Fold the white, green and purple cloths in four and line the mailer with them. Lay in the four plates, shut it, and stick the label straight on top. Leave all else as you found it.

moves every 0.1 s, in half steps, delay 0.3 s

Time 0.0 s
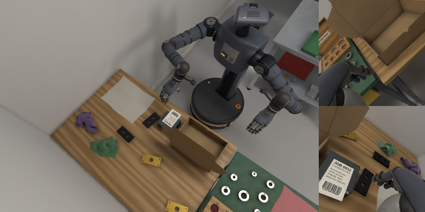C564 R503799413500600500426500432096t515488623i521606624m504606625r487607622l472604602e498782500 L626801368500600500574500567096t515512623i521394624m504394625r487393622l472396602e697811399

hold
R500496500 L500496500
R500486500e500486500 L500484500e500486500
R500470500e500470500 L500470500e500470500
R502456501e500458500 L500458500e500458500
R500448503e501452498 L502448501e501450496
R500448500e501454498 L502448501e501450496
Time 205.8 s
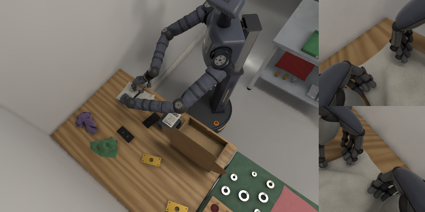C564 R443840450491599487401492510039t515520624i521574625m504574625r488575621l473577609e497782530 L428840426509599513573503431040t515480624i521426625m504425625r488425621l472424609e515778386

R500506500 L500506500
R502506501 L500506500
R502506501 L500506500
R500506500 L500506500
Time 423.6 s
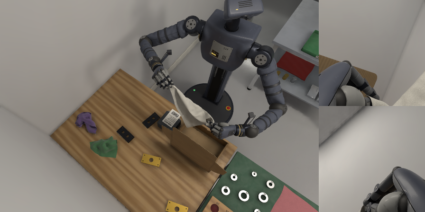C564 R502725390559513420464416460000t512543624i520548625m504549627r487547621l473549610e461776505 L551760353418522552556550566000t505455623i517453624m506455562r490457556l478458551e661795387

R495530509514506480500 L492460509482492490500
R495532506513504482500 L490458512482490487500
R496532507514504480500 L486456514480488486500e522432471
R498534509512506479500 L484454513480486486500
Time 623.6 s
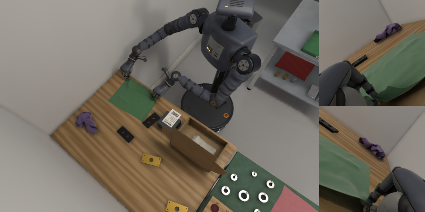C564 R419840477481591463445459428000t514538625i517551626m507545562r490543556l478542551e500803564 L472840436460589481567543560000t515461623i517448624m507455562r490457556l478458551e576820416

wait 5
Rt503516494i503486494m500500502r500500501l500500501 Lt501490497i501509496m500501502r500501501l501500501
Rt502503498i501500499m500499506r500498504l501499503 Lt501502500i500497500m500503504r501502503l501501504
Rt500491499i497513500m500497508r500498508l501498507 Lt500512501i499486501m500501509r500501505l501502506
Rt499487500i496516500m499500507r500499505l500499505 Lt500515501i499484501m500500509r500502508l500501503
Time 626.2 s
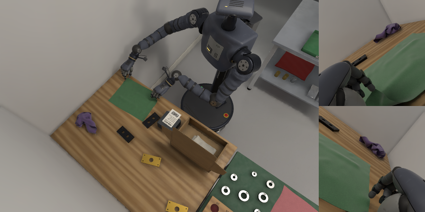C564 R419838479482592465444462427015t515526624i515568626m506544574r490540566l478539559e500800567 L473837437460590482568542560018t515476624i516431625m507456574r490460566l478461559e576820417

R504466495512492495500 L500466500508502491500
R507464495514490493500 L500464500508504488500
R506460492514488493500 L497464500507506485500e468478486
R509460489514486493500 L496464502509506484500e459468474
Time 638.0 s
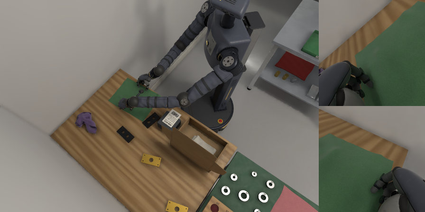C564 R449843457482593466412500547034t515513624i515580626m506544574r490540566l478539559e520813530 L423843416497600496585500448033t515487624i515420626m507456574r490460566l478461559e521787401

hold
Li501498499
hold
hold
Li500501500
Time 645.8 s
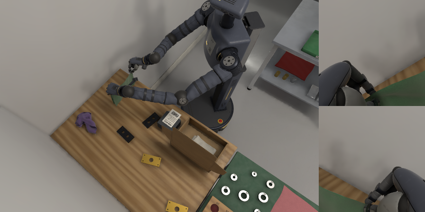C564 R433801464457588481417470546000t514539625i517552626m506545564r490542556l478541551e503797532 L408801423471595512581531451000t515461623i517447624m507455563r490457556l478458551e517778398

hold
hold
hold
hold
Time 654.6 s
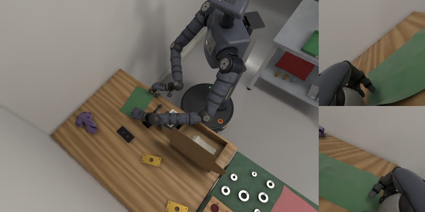C564 R469840440451586484419462544014t515526624i515568626m506543574r490540566l478539559e513803517 L441840400466593516579538451015t515474624i515433626m506456575r490459565l479461559e554803381

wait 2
R501496498498500499500 L503494497498500499500
R504488495498500496500 L505488494497500497500
R505476494495500493500 L509478492495500493500
R505468494493500489500 L511468493493500489500
R498464496495496488500e476480506 L507462495495496488500
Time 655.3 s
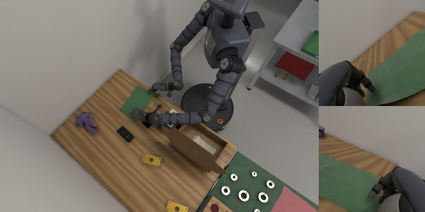C564 R469839440453586484418464544015t515526624i515568626m506543574r490540566l479539560e513803517 L442839399466593515579536451015t515474624i515433626m506456575r490460566l479461559e555802380

R488466498496492489500e461466512 L503462500498492487500
R480466502499488489500e454458521 L500466506500488487500
R476466506500482487500e453458531 L500466506500482487500
R473466511502474486500e458462543 L504466508503476487500
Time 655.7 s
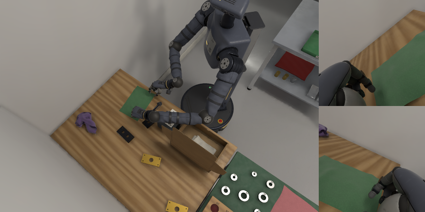C564 R469832438460589479414472543015t515526624i515568626m506543574r490540566l479539560e508799518 L444832398474596511583528452015t515474624i515433626m506456575r490460566l479461559e554798376

R470470514503472487500e466470547 L504470511506474487500
R475478511502478491500 L502480513506480490500
R482486506502486494500 L499488510504486493500
hold
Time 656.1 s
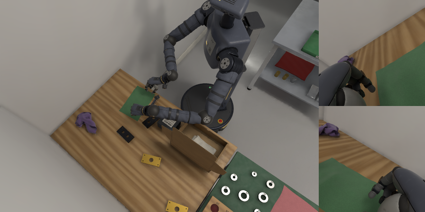C564 R464825440473593474406480528015t515526624i515568626m506543574r490540566l479539560e499791526 L445825399482598509592520467015t515474624i515433626m506456575r490460566l479461559e553796375

R497496500500498500500 L500498500
hold
hold
hold
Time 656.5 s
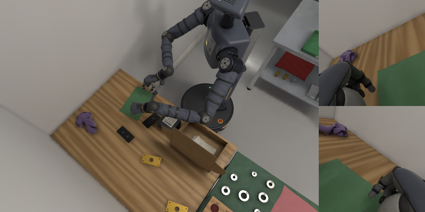C564 R461824441477594474404482521015t515526624i515568626m506543574r490540566l479539560e498789529 L445824400485598510595518473015t515474624i515433626m506456575r490460566l479461559e552796376

R500502503 L499500502 B500500501
R499502504 L499500504 B500500503
R499500504 L498498506 B500500505
R498498506 L496498507500502500500 B500500507
R496500507500502500500 L495500509 B500500509
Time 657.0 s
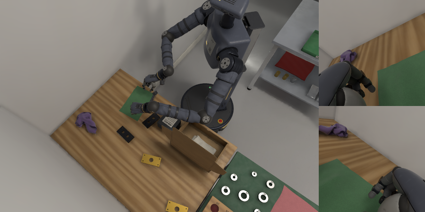C564 R461824441477594473404482521015t515526624i515568626m506543574r490540566l479539560e498789529 L445824400484598510595518473015t515474624i515433626m506456575r490460566l479461559e552796376

R495500512500504500500 L492500512500502500500 B500500511
R496500515 L490500515500504500500 B500500513
R493500518500504500500 L488500521500504500500 B500500515
R492500522500504500500 L485500524500504500500 B500500516
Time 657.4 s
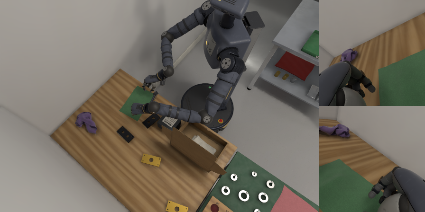C564 R462824439477594473404482520015t515526624i515568626m506543574r490540566l479539560e496789528 L446823398484598509595517475015t515474624i515433626m506456575r490460566l479461559e553796375

R492500525500506500500 L482500527500506500500 B500500517
R490500528500506500500 L480500533500506500500 B500500519
R488500529500506500500e495496522 L479498534500506500500 B500500521
R487500531500508500500e493496523 L477498536500506500500 B500500521
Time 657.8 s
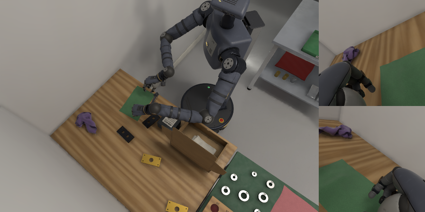C564 R463824438477593473403482519015t515526624i515568626m506543574r490540566l479539560e494790527 L447824397485598509595517475015t515474624i515433626m506456575r490460566l479461559e555796376

R487500534500508500500e495500525 L476500537500508500500 B500500522
R486500538501508498500e495502527 L474500541500508500500 B500500523
R483500538501508498500e495500527 L472498542500508500500 B500500524
R483500538500508500500e495500530 L473500545500508500500 B500500524
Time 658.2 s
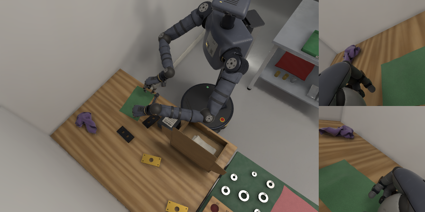C564 R463824436478593472403482518015t515526624i515568626m506543574r490540566l479539560e491790525 L448824395485598509596517477015t515474624i515433626m506456575r490460566l479461559e556796378

R484500541500510500500e495502530 L471500546500510500500 B500500524
R482500543500510500500e495502530 L470500548500510500500 B500500524
R482500543500510500500e494500532 L468498547500510500500 B500500524
R484500541500510500500 L468500547499508502500 B500500524
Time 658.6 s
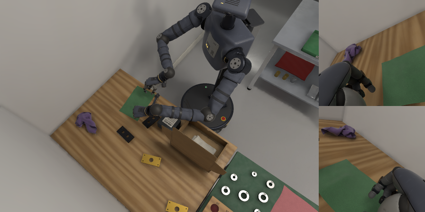C564 R464824435478594472403483517015t515526624i515568626m506543574r490540566l479539560e487790524 L449824394485598509596517477015t515474624i515433626m506456575r490460566l479461559e557795380

R484500541500508500500 L468500547500508503500 B500500523
R484498541500508500500 L471500546502510501500 B500500523
R484500541500510500500 L470498545500510500500 B500500522
R483500538500510500500 L471498544500508500500 B500500521
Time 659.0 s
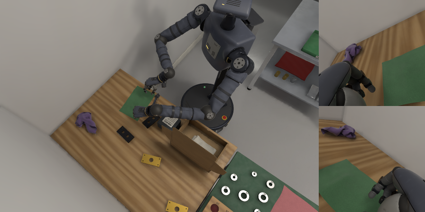C564 R464824435478594472403483517015t515526624i515568626m506543574r490540566l479539560e484790523 L449824394484598509596517478015t515474624i515433626m506456575r490460566l479461559e557794382

R483500538500508500500 L471500544500508500500 B500500520
R485500537500508500500e494494529 L474500541500508500500 B500500519
R486500535502508501500 L475500539500508500500 B500500517
R487500534502508501500 L476498537500506500500 B500500516
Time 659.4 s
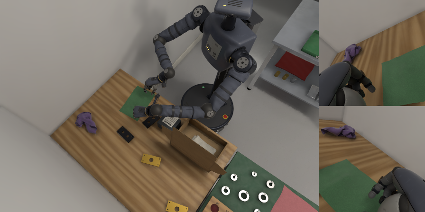C564 R464824435478593472403483517015t515526624i515568626m506543574r490540566l479539560e481791523 L449824394485598509596517477015t515474624i515433626m506456575r490460566l479461559e557793385

R487500531500508500500 L477498536500506500500 B500500514
R488500527500506500500 L480500530500506500500 B500500513
R489500525500504500500 L482500527500506500500 B500500511
R492500522500504500500 L484500526499504502500 B500500509
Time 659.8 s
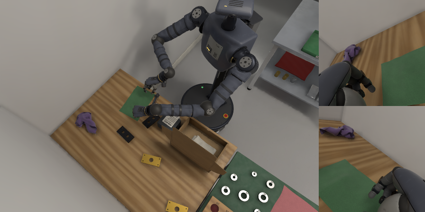C564 R463824436478593472403482518015t515526624i515568626m506543574r490540566l479539560e479790523 L448823395485598509596517477015t515474624i515433626m506456575r490460566l479461559e556791388

R493500520500504500500 L486498522499504502500 B500500506
R493498518500504500500 L489500519500504500500 B500500505
R494500513500504500500 L490500515
R497500510 L492500512500502500500
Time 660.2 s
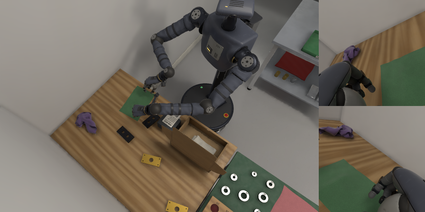C564 R463824437478593472403482518015t515526624i515568626m506543574r490540566l479539560e478790524 L447824397485598509595517476015t515474624i515433626m506456575r490460566l479461559e556790390

R496500507500502500500 L495500509
R498500506 L496500507500502500500
hold
hold
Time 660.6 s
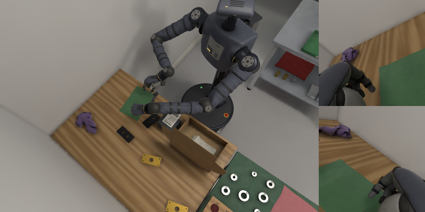C564 R462824439477593473404482520015t515526624i515568626m506543574r490540566l479539560e478790525 L446824398485598509595517475015t515474624i515433626m506456575r490460566l479461559e554789392

hold
R494498500500498500500t500494500i500507500 L502498501501496498500t500506500i500494500
R486496504501494498500t500488500i500513500 L503498503504492498500t500512500i500487500
R474494506504486498500t500489500 L506496505507484498500t500511500
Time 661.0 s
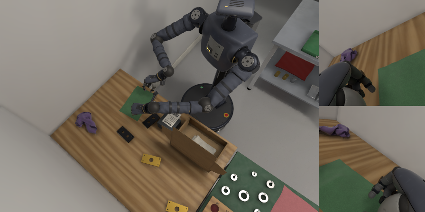C564 R462824440477593473404482520015t515526624i515568626m506543574r490540566l479539560e478790526 L446824399485598509595517474015t515474624i515433626m506456575r490460566l479461559e554789392

R462492507505480497500 L508494506510478495500
R455490509504478495500 L508494509512474495500
R455490509504478495500 L509494511511474496500
R458494509505476497500 L509496511511474496500
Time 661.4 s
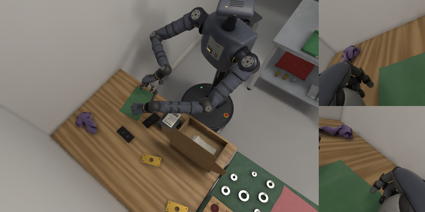C564 R457823441481594473402483511032t515514624i515580626m506543574r490540566l479539560e476787530 L447823400486598513598516485033t515486625i515420626m506456575r490460566l479461559e555790392

R461494506505476497500 L509494511511474496500
R461496503504476495500 L511496509511474496500
R462498502504476495500 L511500509511474496500
R465498502504476498500e492474519 L508500509510476498500
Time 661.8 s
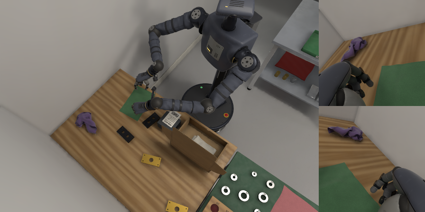C564 R448821443489596474401486493033t515514624i515580626m506543574r490540566l479539560e474782538 L449822403486597518599513506034t515486625i515420626m506456575r490460566l479461559e558794392

R469496500504476498500 L508500512510476498500
R473498498504474495500 L508498512510476498500
R475498495504474495500 L509500511510476498500
R479498490503476497500 L509500511508476499500
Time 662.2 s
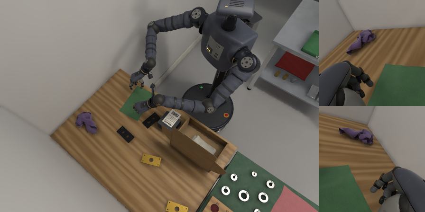C564 R440821443496597476404490475033t515514624i515580626m506543574r490540566l479539560e472777542 L451821405484596523596510526034t515486625i515420626m506456575r490460566l479461559e560798394

R483500489503476497500 L511500509507476498500
R486502488503474497500 L509502511507478498500
R488502487504474498500 L507504514507478501500
R488504487504474498500 L506508515507478501500
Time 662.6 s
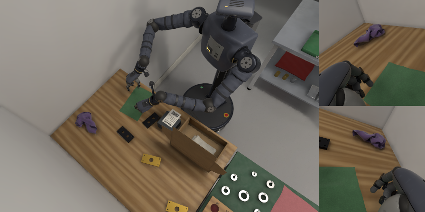C564 R436821441503598479410493457033t515514624i515580626m506543574r490540566l479539560e471774542 L453821407481595526590507543034t515486625i515420626m506456575r490460566l479461559e561801397

R489508488503474500500 L504508517507478501500
R489510488503472500500 L503510518509478502500
R489512488504472501500 L500510518509478502500e501506511
R489514488504472501500 L499514520507478501500e500500500
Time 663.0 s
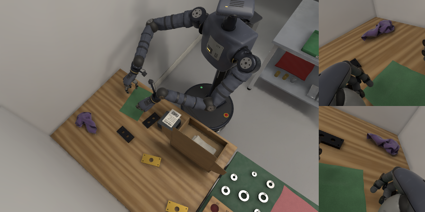C564 R433822439508598483420496440033t515514624i515580626m506543574r490540566l479539560e470772540 L454823410476593528581504558034t515486625i515420626m506456575r490460566l479461559e562805402

R490516487504472501500 L499516517506478502500e498504509
R490514487503472500500 L499518520506478502500
R492514488503472500500 L499518523506478502500
R491516489503472503500 L499516523505480504500e499506517
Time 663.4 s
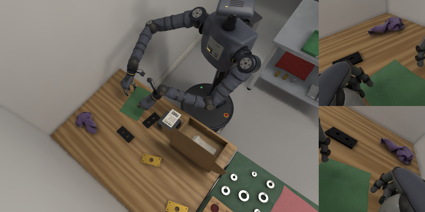C564 R431825436511599488435498424033t515514624i515580626m506543574r490540566l479539560e470772536 L454825414469591528570502571034t515486625i515420626m506456575r490460566l479461559e562806404

R493516489503474503500 L499516520505482504500e499500502
R495512493502482501500 L498512512505486504500e497496497
R498508496502488501500 L499508507503492503500e498498496
Le498498496
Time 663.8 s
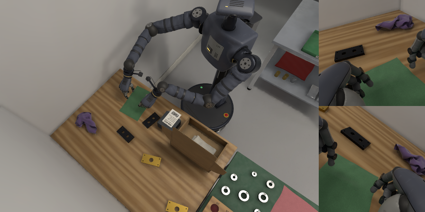C564 R429829434512599493452500412033t515514624i515580626m506543574r490540566l479539560e469773530 L453829419463589527559500581034t515486625i515420626m506456575r490460566l479461559e562808408

R500500500
R500498500500500500500
hold
hold
